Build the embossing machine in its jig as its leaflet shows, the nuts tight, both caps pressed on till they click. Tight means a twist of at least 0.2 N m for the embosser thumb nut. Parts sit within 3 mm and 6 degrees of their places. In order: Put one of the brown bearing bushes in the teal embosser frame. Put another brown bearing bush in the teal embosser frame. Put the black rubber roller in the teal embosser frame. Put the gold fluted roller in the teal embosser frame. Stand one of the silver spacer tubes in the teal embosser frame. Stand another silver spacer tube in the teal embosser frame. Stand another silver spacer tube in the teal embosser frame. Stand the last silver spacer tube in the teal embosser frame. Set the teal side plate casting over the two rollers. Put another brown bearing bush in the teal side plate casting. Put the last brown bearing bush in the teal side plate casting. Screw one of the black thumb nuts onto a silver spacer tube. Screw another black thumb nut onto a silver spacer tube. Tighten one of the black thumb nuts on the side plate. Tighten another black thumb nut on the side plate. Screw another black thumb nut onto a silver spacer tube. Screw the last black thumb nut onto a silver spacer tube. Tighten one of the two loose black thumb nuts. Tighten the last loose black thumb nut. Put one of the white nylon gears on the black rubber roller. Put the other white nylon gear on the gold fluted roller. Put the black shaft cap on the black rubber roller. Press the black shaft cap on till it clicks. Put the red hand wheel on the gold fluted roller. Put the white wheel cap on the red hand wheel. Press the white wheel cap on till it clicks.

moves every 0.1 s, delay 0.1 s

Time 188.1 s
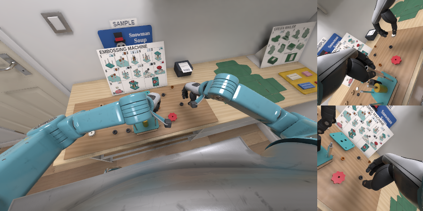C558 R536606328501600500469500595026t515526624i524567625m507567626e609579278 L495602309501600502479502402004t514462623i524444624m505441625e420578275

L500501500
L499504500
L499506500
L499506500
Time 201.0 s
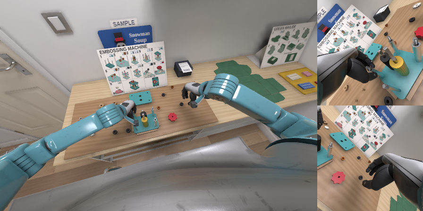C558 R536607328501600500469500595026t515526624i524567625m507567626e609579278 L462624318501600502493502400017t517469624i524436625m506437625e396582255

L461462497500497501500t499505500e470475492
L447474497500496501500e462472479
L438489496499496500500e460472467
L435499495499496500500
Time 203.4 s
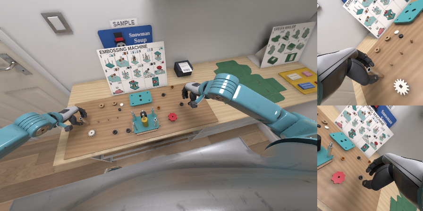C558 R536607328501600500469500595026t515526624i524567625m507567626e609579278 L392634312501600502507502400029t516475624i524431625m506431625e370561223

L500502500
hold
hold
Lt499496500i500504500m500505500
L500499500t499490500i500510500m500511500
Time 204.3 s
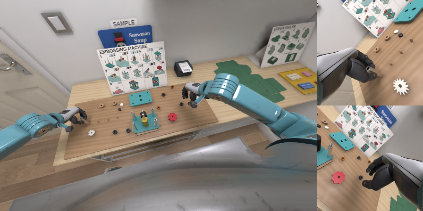C558 R536607328501600500469500595026t515526624i524567625m507567626e609579278 L392634312501600502507502400011t515465624i523439625m506440625e370561223

Lt504466483i497518493m499518491
L501499500t504469484m499516492
L501494500t504471485e498494501
L501488499500499500500t503473487m499515493
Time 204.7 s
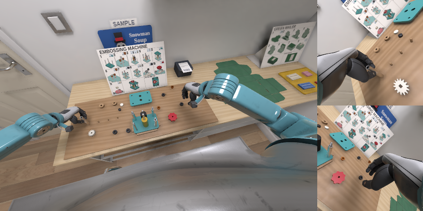C558 R536607328501600500469500595026t515526624i524567625m507567626e609579278 L392633312501600502506502400004t515461622i523440625m504443624e370560223

L503482499t503476489i498516494m501513494
L510478499t502479490i498516494m501507496
L527475497t501480492i497514495m500506497
L544474495500501500500t500483493i496513495m500505497
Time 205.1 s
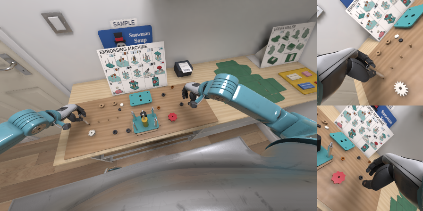C558 R536607328501600500469500595026t515526624i524567625m507567626e609579278 L397625312500600502507502400003t517460622i525439625m505446623e369557223

L555475492t500485494m500504498
L557477491500501500500t500487495i497512496m501503499
L558477491499502500500t499488495i497513495
L559477492m500502499e513520530
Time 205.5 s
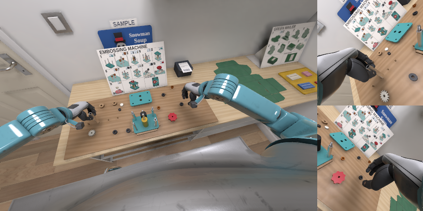C558 R536607328501600500469500595026t515526624i524567625m507567626e609579278 L420615308500600502505502400004t517461623i524438625m506446624e372563228

L560478492500502500500e519522537
L560478492e525524541
L560479492500501500500t500485494i498514495m500503498
L559481492499502500500t500484494i498515495m501504498
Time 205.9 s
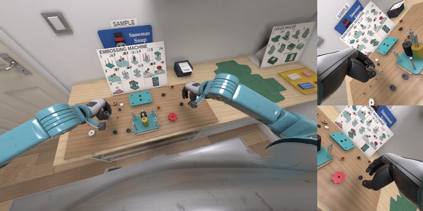C558 R536607328501600500469500595026t515526624i524567625m507567626e609579278 L445606305500600503504503400004t515461623i524439625m505445624e382573245

L556484492t501483493i497516494m501506497
L549487493
L536496495t501483494m500506498
L521503498t501484494i497514495m500505498
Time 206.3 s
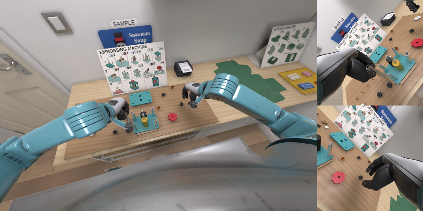C558 R536607328501600500469500595026t515526624i524567625m507567626e609579278 L465601302500600502502502400004t515461623i524439625m506445624e399580260

L509505499
Lt500491497i498510497m500501499
Lt500492498i497509497
Lt500493498m500501500
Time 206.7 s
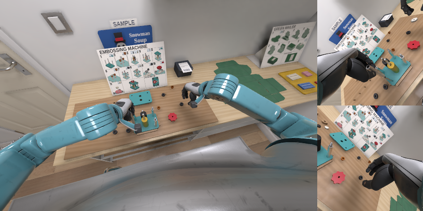C558 R536607328501600500469500595026t515526624i524567625m507567626e609579278 L467602302500600502502502400005t515462623i525439625m506445624e401581261

Lt500493498i497510497m500501500
Lm501500500
Lt500494498
Li498508497m500499500
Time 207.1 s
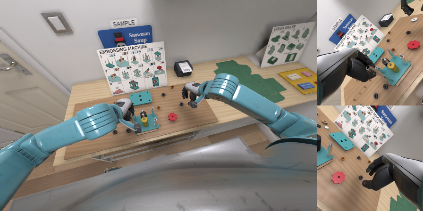C558 R536607328501600500469500595026t515526624i524567625m507567626e609579278 L467602302500600502502502400005t515463624i524440626m506445624e401581261

Lt500494498
L499501501t500495498
L499503501t500494498i498509497
L498505501t501492498m501500500
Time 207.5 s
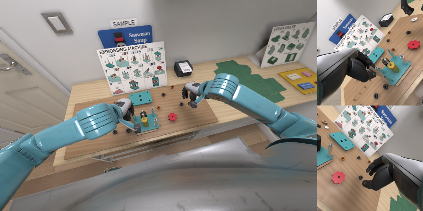C558 R536607328501600500469500595026t515526624i524567625m507567626e609579278 L467603302500600502502502400006t515463624i524440625m506444624e401581261

L498506500t501490497i498510497m501501500e495498498
L498506501t502489496m500502499
L498505501i498510496
L499504500t501491497
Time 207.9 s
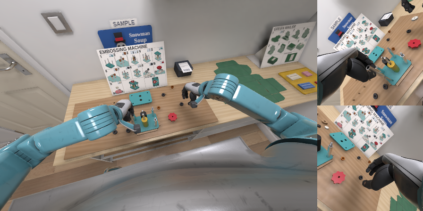C558 R536607328501600500469500595026t515526624i524567625m507567626e609579278 L466605302500600502502502400005t515462623i524440625m506444624e399581260

L500504499m500501500
L500504500t502489496i498511496m500502499
L500503500t502488496
L500502500t502487496
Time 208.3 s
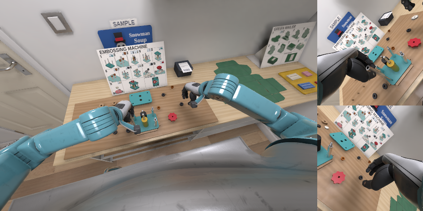C558 R536607328501600500469500595026t515526624i524567625m507567626e609579278 L466606302500600502502502400005t514463623i525441625m506444624e399581259

Li497511496m500503499
Li497512496
hold
hold
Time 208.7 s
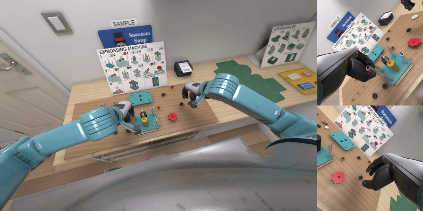C558 R536607328501600500469500595026t515526624i524567625m507567626e609579278 L466607302500600502502502400005t514462624i524441625m506444625e399581259

L501505500t502488496i498507498m500505498
L501516500t502489496m500504498
L500529499t502490497i498506498
L499540498t502491497
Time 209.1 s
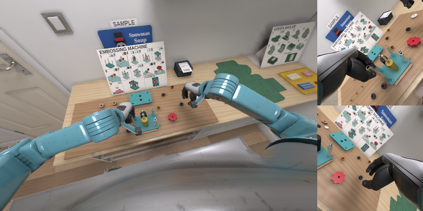C558 R536607328501600500469500595026t515526624i524567625m507567626e609579278 L467612302500600502502502400005t515463624i524440626m506445624e399583256

L499544499m500502499
L500540500t501491497
L499530500
L499520500
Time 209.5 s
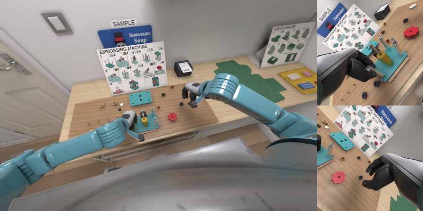C558 R536607328501600500469500595026t515526624i524567625m507567626e609579278 L467628301500600501502501400005t515463624i524440626m506446624e399587249

L499511501
hold
hold
L499502500500500500500t501489496
hold
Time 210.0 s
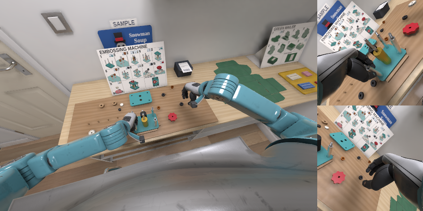C558 R536607328501600500469500595026t515526624i524567625m507567626e609579278 L467631301501600502502502400005t515464624i524440625m506446624e399588248

L500500500
hold
hold
hold
L500500500
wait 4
R488506509499501501500t500495500i500505500m500506500 L500501501t500494498i499504499
R475513520499502503500t500489500i500511500m500511500 L499502501t500501500i500501500m500501500
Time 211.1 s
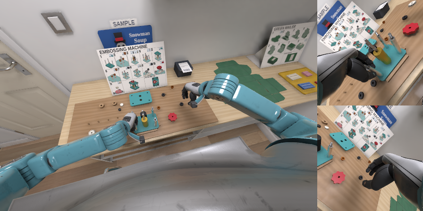C558 R536607328501600500469500595026t515526624i524568625m507567626e607580279 L467631301500600502502502400005t515463624i524440625m506446624e399588248

R463520530498504505500t501489500i500511500m500511500 L499502501500501500500i500499500m500499500
R458524536498506507500 L499499501t500501500i500498500m500498500
R455526539498506508500 L499486501500499499500t500501500i500497500m500496500
R455526539498507509500 L498470504500497498500t500502500i500497500m500496500
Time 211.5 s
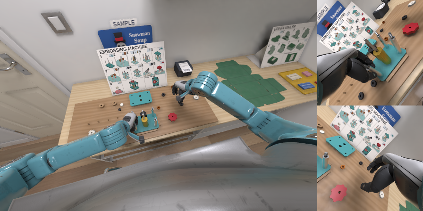C558 R521615341493600497475501597048t515515624i524579626m507578626e589590286 L466630301500600502501502400009t515466624i524438626m506445624e398588249

R455527539498507509500t500499500 L493459515500495497500t500509500i500492500m500489501
R455527538499507509500 L487457528499493495500t500517500i500488500m500484502
R458527537500506508500 L480473542499491493500t500520500i500485500m501481502e494484516
R462526532500505507500 L476493552500490493500t500513500i500490500m501487501e494487511
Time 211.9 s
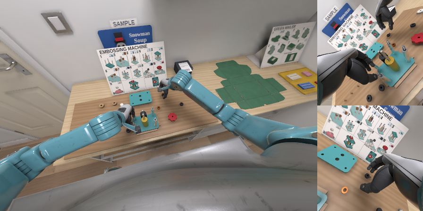C558 R501626357480598494484502599050t515514624i524579626m507579626e570593291 L463615309506600502510501400033t515478624i524428626m506431625e397583255

R473524523500504505500 L474510556501489492500t500505500e498493507
R485520513 L475519555501489492500
R495512506 L476526554501489492500t500499500
R499504502 L476529552502489493500
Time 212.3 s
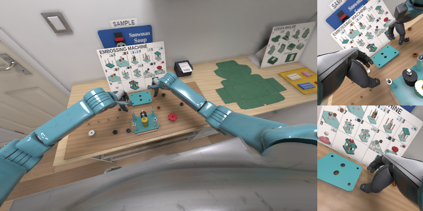C558 R492635365475597495488502599050t515514624i524579626m507579626e561593293 L453619332517599503525499403050t515486624i524421626m507421626e398581258

L478532547503491494500
L481533540503493495500
R500500500 L488530526502495497500
L494524513
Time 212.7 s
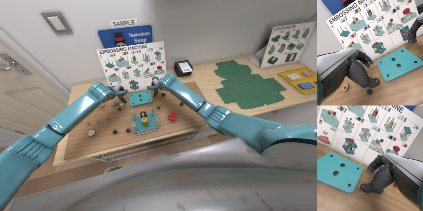C558 R491636365475597495488502599050t515514624i524579626m507579626e560593293 L445631351525597507536498407050t515486624i524421626m507421626e404583262

L499515504501499500500e504501501
L500506501
hold
hold
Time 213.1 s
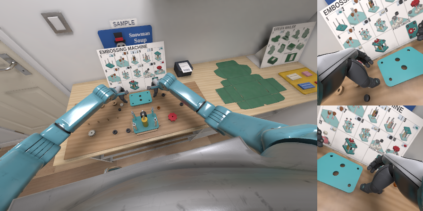C558 R491636365475597495488502599050t515514624i524579626m507579626e560593293 L444637353525596508538498407050t515486624i524421626m507421626e405583262

hold
R498508501 L501508501
R496516501 L502516503
R496521500 L502520502
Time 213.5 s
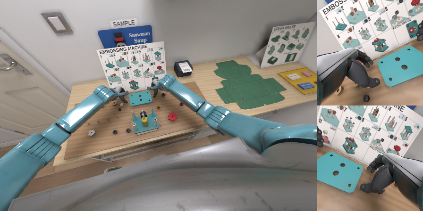C558 R491639365475597495488502599050t515514624i524579626m507579626e559593293 L445640353525596508538498407050t515486624i524421626m507421626e407584262

R498520500 L502519501
R499515499 L502515500
R499510499 L502511500
R497506499 L503505501
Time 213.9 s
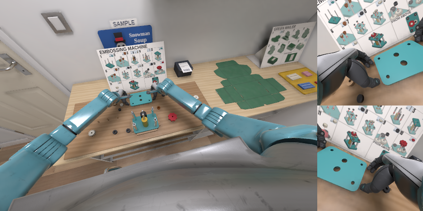C558 R490645365475597495488502599050t515514624i524579626m507579626e557594292 L446646354525596508537498407050t515486624i524421626m507421626e410586262

R497503499 L503503501
R497501499m500501500 Lm500499500
hold
L501501500m500498500
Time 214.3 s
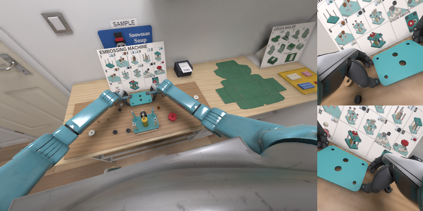C558 R489646365475597496488501599050t515514624i523579626m507579625e556594292 L446646354525596509538499407049t515486624i524421626m506422625e410586263

hold
Lm500498500
R498501500 L502501500
R495501499i501500500 L504501501
R493501498m499501500 L506501502i499500500m500498501
R493501498 L507501502
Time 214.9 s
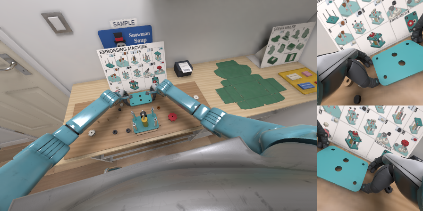C558 R488646365475597496488501599050t514514624i523579625m507579625e555594292 L447647354524597509538499407050t514486624i524420626m506421625e411586263

R493500498m500501500 L507500502
R492499498 L508499501t503500501
R492496498t504500501 L508496502t504501501i502500500m500499501
R492492498 L509493502t505501501
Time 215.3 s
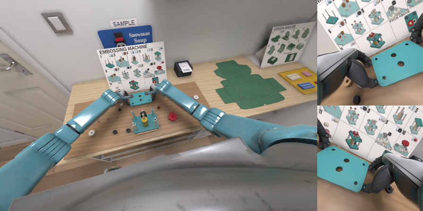C558 R488646365476597496489502599050t512515624i522580625m506580625e555594292 L447646354524597508538499408050t512485624i522420626m506420625e412586263

R492486497t505499501i503499500 L509486501t506501500i503501499
R492478496t506498500 L510477500t507501500m500501499
R492470493t507498500 L511469498t508501500
R493462490i504498500 L512462495t509501500i504501500
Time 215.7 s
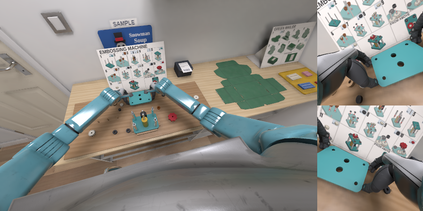C558 R488640364476597496489502599050t512515624i522580625m506580625e556594292 L447641354523597508539498408050t511485624i522421625m506420625e409585263

R494456486500499502500t508498500 L513457490
R495453481m500499500 L515453485t510501500
R497454475t509498500i504498500 L516453480i504501501
R498457469t510498500 L517455475t511502501i505501501
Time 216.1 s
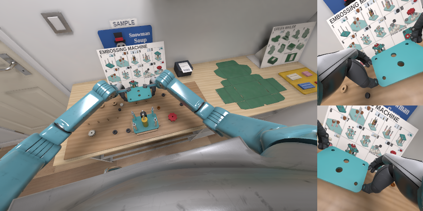C558 R489623359476597496490501600049t512515624i523579625m506580625e560594292 L449624348523597509539499408049t512485624i522421625m506420625e404583261

R500463464t510497500 L518461468
R501470458t511497501i505499500 L520469462t512502501
R503478453 L521478457i504500500
R504486450 L521486454t512502500
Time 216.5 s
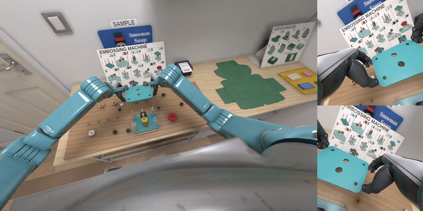C558 R493610345476597497491501600049t513515624i523579625m506579625e565596288 L452610334523597509539499408049t513485624i524421626m506420625e399583257

R503492450t512498500 L521492455
R503496453 L520496457t512503500
R502499460 L518498464t513503500
R500500468t512497500 L515499471i504499500
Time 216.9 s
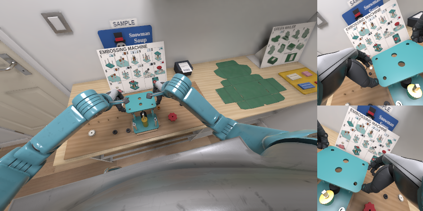C558 R498607327476597497490501600049t514515624i524579625m506579625e570600280 L456608316523597509539499408049t514485624i524421625m506420625e397586250

R498500477 L513499480
R497499484t512497500 L511499487t513503500
R496499489t512497500 L510499493
Ri503500500
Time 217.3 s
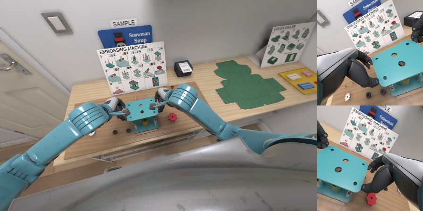C558 R500607320476597496490501599049t514514624i525578625m506579625e572601276 L458608309523597508539499408049t515485624i524422625m506420625e397587247

Rt512497500i503501500
R493499497 L507498500i503498500
hold
Lt512503500
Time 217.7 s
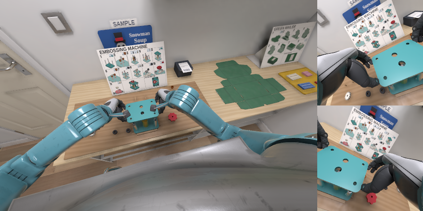C558 R500607319476597496490502599049t515514624i525578625m506579625e572601276 L458608308524597508538498408049t515485624i524422625m506420625e397587246

Li503497500
Ri502502500 L508499501
R495500497 L508500501501502498500
R496502497 L509501501
R495507497 L508506501t512504500i502497501
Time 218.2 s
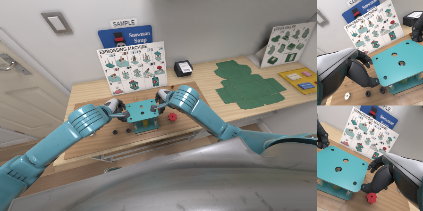C558 R500608319476597496489502599049t515514624i524579625m506579625e573601275 L458609308524597508537498407049t515485624i525421625m506420625e397587246

R494512498 L507511501
R494517498t512497501i502502501 L507516500
R494518497 L507517500i502497500
R495515497 L507514501
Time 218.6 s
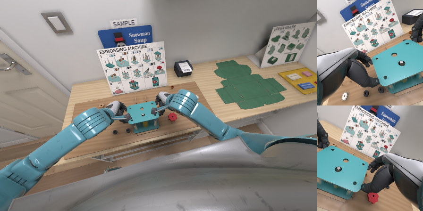C558 R500615319476597495489502599049t515514625i524579626m506579625e575602272 L458615308524597508537499407049t516485624i524421626m506420625e397589243

R494510498i502502500 L507510501
L507505500501501499500t511505500
hold
Rt512497499
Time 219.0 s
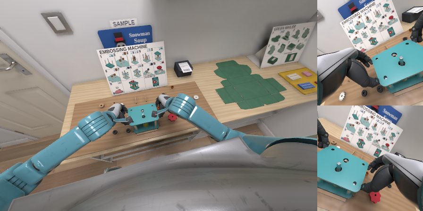C558 R500617319476597496489502599050t515514625i524579626m506579625e576602271 L458618308524597508537499407049t516485624i524421626m506420625e396590242

L507498501
Rt511497499
hold
Li502497500
Lt510505500
hold
R494500497 L507499501
R494501497500499501500i501503499 L507500501501502498500
R494502498 L507501500
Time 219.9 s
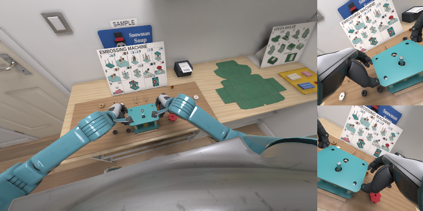C558 R500618319476597496489501599049t515514624i524579625m506579625e576602270 L458618308524597508536499407050t516486624i524421625m506420625e396589241

R494502498t511497501 L507502500i502496500
R495503498 L508503500
R495503498i502503501 L508503501
R494503498 L507503501
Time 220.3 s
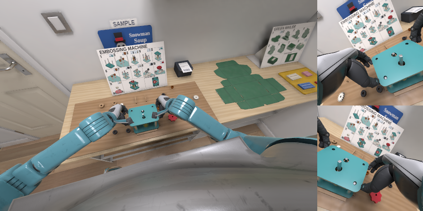C558 R500620319476597495488502599050t515515625i523579625m506579625e577602270 L459620308524597508536499407050t516486624i524421625m506420625e396590241

R494503498 L507503500t509505500
R494504498 L507503500
R494504498i503502500 L508503501
R494504498t511496499 L508503501
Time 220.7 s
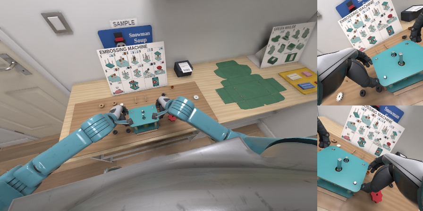C558 R500622319476597496488502599050t515515625i523580625m506579625e577602269 L458622308524597508536499407050t515485624i523421625m506420625e396590240

R494503498 L507503500
R494503497 L507503500t509506500
R494503497t510496500 L508503500
R494503497 L508502501
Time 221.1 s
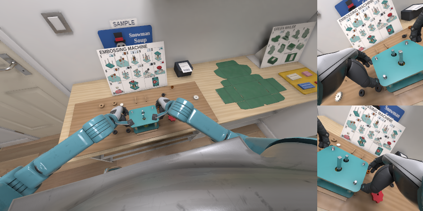C558 R500623319476597496489501599050t516514624i524579625m506579625e578602268 L459624308524597508536499407050t515486624i523421625m506420625e397591239

hold
R493500498 Li503496499
hold
R493499498500499502500i502503501 Li504496500
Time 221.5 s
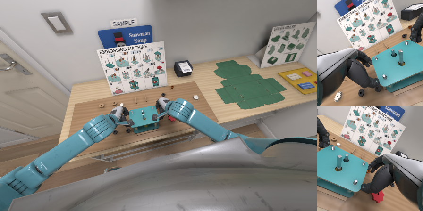C558 R500624319476597496489502599050t516514624i524579625m506579625e578602268 L458624308524597508536499407050t515486624i523421624m506420625e397591239

hold
Li504496501
R494500497t505500501i501498500m500498500 L507499500t504500501i502497501m500502501
R497500498t501504501i501495500m500495501 L505499499t501496500i500498500m500504500
R500499499t500505500m500495500 L501499499t500496500i500499500m500505500
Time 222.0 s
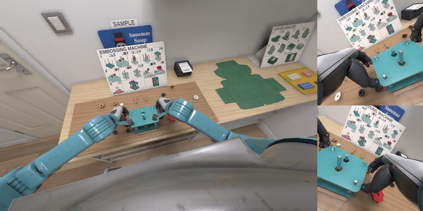C558 R500624319475597496488501599049t515514624i523579626m506578625e578602268 L458624308524597508536499407049t515485624i524420625m506421625e396591239

R505499500i501500500m500495500 L496499498t501494499i500504500m500503499
R508497503t500505500 L491497497500500500500t502480496i500512499m500509498
R510493512500499499500t501512498i499492498m500494498 L486488497499501502500t503468491i499519497m500515495
R510491523500497498500t502524494i499484497m500488496 L480478496499503504500i499516497m500514496
